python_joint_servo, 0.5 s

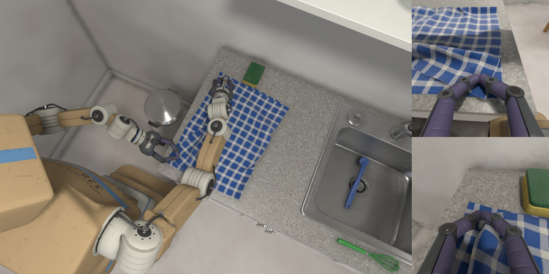R joints 42 11 -16 55 -22 -31 119, 689 -225 925, 81 23 -54, 21 -97 -10, 0, tips 0 -4 147, 0 7 148. L joints 38 -3 -61 84 -47 -27 129, 310 -193 926, 6 -83 -56, -100 -7 0, 0, tips 0 5 146, 0 -7 147. Torso joints 556. Camera 142 -389 1956, 27 12 -96, 43 -90 1
right.servo_j([0.737, 0.186, -0.288, 0.957, -0.376, -0.546, 2.079])
right.gripper.move(0.000)
right.move_thumb(0.000, -0.004, 0.147)
right.move_index(0.000, 0.007, 0.148)
left.servo_j([0.658, -0.047, -1.058, 1.469, -0.812, -0.476, 2.252])
left.gripper.move(0.000)
left.move_thumb(0.000, 0.005, 0.146)
left.move_index(0.000, -0.007, 0.147)
torso.move(0.556)

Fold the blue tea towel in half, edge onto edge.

right.servo_j([0.737, 0.185, -0.288, 0.951, -0.376, -0.543, 2.078])
right.move_thumb(0.000, 0.008, 0.141)
right.move_index(0.000, -0.011, 0.140)
left.servo_j([0.640, -0.042, -1.067, 1.479, -0.797, -0.483, 2.242])
left.move_thumb(0.000, -0.004, 0.141)
left.move_index(0.000, 0.006, 0.140)
